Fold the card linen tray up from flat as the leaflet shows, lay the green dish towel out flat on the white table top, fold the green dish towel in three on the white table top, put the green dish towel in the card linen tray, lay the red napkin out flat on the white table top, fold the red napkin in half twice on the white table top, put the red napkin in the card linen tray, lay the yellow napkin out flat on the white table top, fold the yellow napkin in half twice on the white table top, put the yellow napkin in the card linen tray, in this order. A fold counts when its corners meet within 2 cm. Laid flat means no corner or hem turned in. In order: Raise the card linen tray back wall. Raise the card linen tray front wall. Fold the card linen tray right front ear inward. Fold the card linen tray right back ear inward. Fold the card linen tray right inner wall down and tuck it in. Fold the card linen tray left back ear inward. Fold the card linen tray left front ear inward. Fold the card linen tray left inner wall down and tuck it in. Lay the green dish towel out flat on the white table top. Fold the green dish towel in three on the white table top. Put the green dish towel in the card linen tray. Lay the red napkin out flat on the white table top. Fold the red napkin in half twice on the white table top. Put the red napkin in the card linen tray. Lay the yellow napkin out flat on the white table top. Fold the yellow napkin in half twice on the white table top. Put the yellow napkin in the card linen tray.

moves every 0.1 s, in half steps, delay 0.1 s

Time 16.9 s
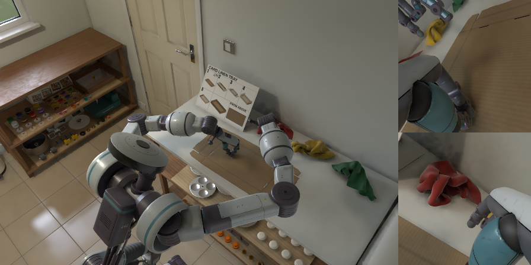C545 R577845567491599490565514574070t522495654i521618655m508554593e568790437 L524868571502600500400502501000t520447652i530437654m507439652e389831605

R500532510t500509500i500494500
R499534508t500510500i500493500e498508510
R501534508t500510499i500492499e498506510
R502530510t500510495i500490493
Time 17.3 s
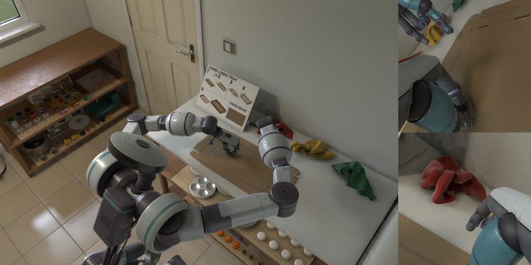C545 R577852569491599489565514574055t522507653i521609654m508554593e568793439 L524868571502600500400502501000t520447652i530437654m507439652e389831604

R499532508t501511488i501489488
R500526510t502511483i503490484
R501524508i503491487
R501522508t501506491i502491493
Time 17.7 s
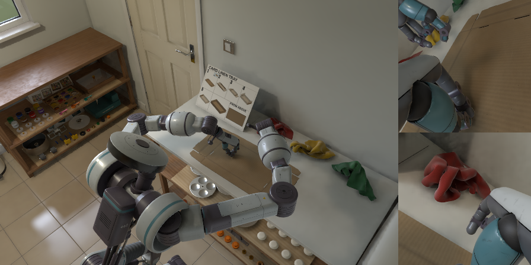C545 R577857571491599490566514574032t523522639i524594640m508554593e568795441 L524868571502600500400502501000t520447652i530437654m507439652e389830604

R501520506t501507496i501497498
Rt500504498i500497500
R500506502i500498500
hold
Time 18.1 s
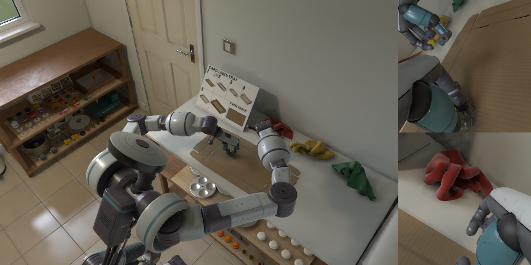C545 R577860572491599490565514574023t524528633i525588635m508554593e567797442 L524868571502600500400502501000t520447652i530437654m507439652e389830604

Rt500503500
R502506502t500502499i500497499m500500499
R505520503t500502500i500500499m500500501
R509538507i500501500m500500501
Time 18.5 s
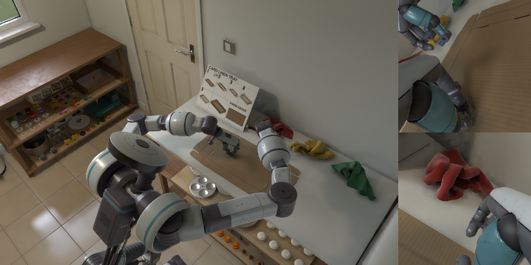C545 R577860572491599490565514574019t524530633i525585635m508554592e567797442 L524868571502600500400502501000t520447652i530437654m507439652e389831604

R509548509i500501500m500500501e498516510
R509546509
R505530505
hold
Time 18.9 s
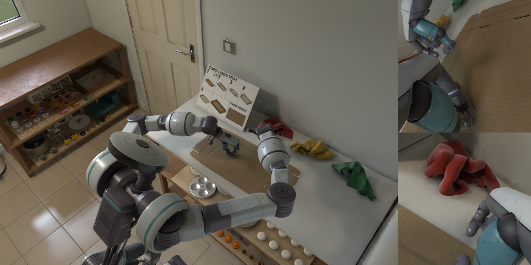C545 R578869573491599490565514574019t524530633i525586635m508554594e567800444 L524868571502600500400502501000t520447652i530437654m507439652e389831604

hold
hold
R502504502
R502506502
R502510502
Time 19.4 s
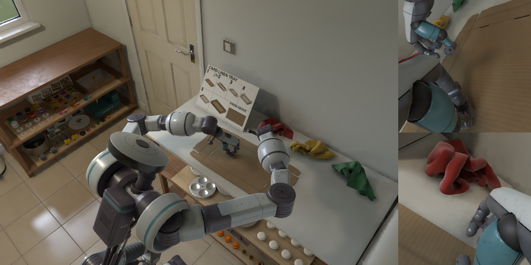C545 R578870573491599490565514574019t524530633i525586635m508554593e567801444 L524868571502600500400502501000t520447652i530437654m507439652e389831604

R500510502
R500512502
R500512502
R502512502
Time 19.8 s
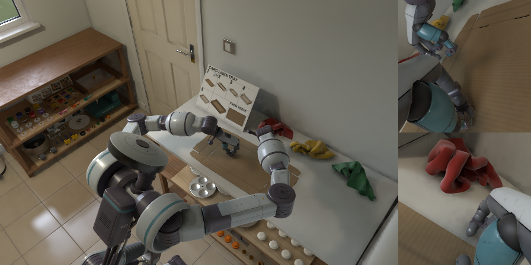C545 R578871573491599490565514574019t524530633i525586635m508554593e567802444 L524868571502600500400502501000t520447652i530437654m507439652e389831604

R500512502
R500512502
R500512502
R500502500
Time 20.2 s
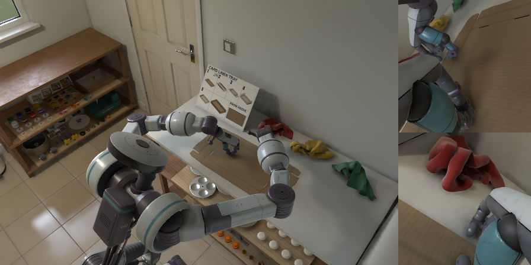C545 R578873574491599490565513574019t524530633i525586634m508554593e567803444 L524868571502600500400502501000t520447652i530437654m507439652e389831604

Ri500501501
hold
hold
R502502502
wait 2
R500504500
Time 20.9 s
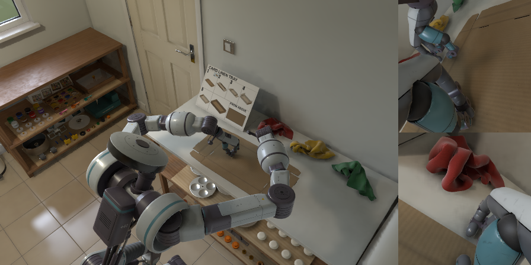C545 R578873574491599490565514574019t524530633i526586635m508554593e567803444 L524868571502600500400502501000t520447652i530437654m507439652e389831604

R498504498
R497506496
R497506496i499500501
R499506496
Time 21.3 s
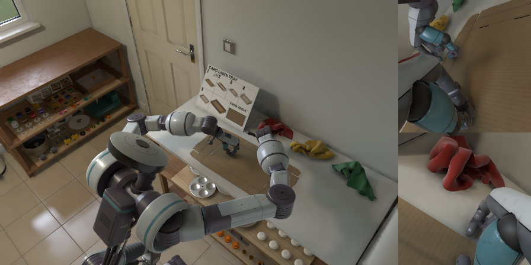C545 R577873573491599490566513574020t524530633i525586635m508554593e567803444 L524868571502600500400502501000t520447652i530437654m507439652e389831604

R499506496
R497506496
R497506496
R497506496
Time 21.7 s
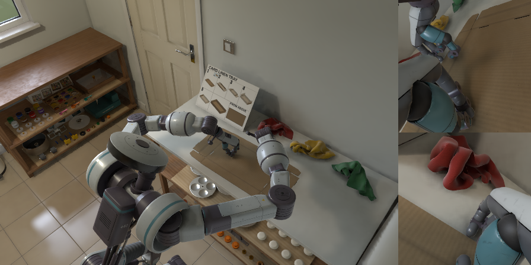C545 R577873572491599490566513574020t524530633i525586635m508554593e567803443 L524868571502600500400502501000t520447652i530437654m507439652e389831604

R497506496
R497506494
Ri500499500
R499506496i500498499
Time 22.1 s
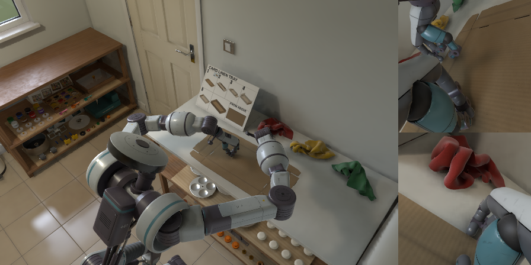C545 R576873572491599490566513574020t524530633i525588636m508554593e567803442 L524868571502600500400502501000t520447652i530437654m507439652e389831604

Ri500497499
hold
Ri500496499
hold
R500502500i500495499
R500498500
R500494498
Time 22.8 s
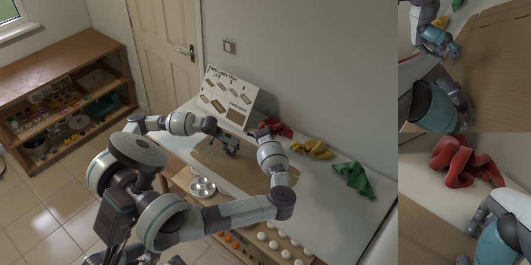C545 R576873571491599490566513574021t524530633i525588636m508554593e567803442 L524868571501600500400501501000t520447652i530437654m507439652e389831604

R500492498
R500492498i501494498
R498494500
R500494502i500501500
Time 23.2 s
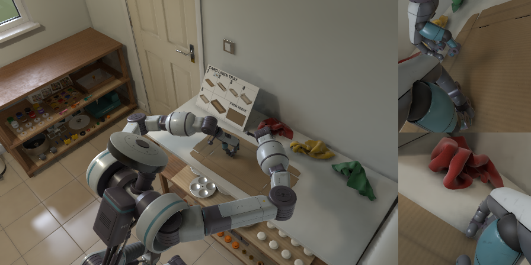C545 R576871571491599490566514574018t524530633i526583634m508554593e567802441 L524868571501600500400501501000t520447652i530437654m507439652e389831604

R500494502i499503501
R500494500
R500496500
Ri500501500
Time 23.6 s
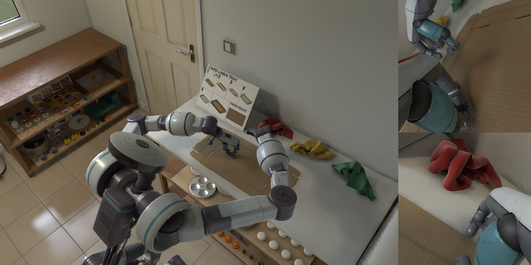C545 R575869571491599490565513574019t524530633i525585635m508554593e567802441 L524868571501600500400501501000t520447652i530437654m507439652e389831604

hold
hold
R505502505502502498500 L498512500500508502500t505472487i498520491
R509500507504502497500 L500502500500514502500t504480492i499513494m500503499
R509498509505502495500 L500492498500518500500t502497499i499500499m499495501
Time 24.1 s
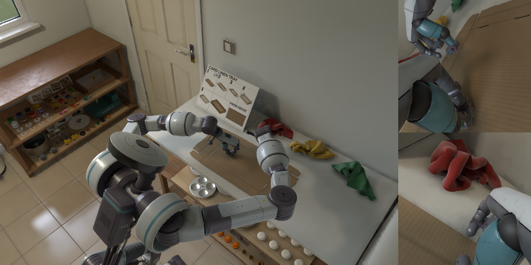C545 R576869571491599490566513574019t524530633i525586635m508554593e567802441 L524868571501600500400501503000t520446652i531437654m507439652e389831604

R509496507505502495500 L500484498502520500500t501504501i499497500m499494502
R505498505505500495500 L500484500502522500500t501508501i499494500m500491501
R503500504503500495500 L502490500500522500500t501505501i499498500m500496501
R500502502504500497500 L502498500498522500500t501506501i499495500m500495501
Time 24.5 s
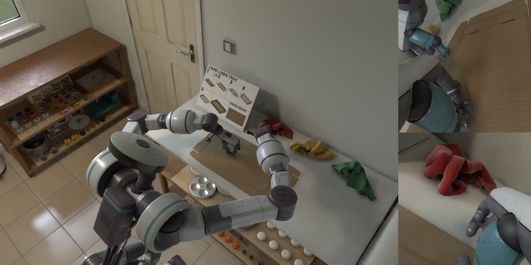C545 R577868572494600494567508574020t524530633i525586635m508554593e568802441 L524865571501600500401501517000t520450652i530433655m506433654e389829605

L502500502498522500500i500497500m500498500
R502504500 L500500500500522500500t500506500i500494500m500495500
R500504500502500498500 L500500500500524500500t500502500i500499500m500499500
R500504500 L500500500500524500500t500504500i500496500m500496500
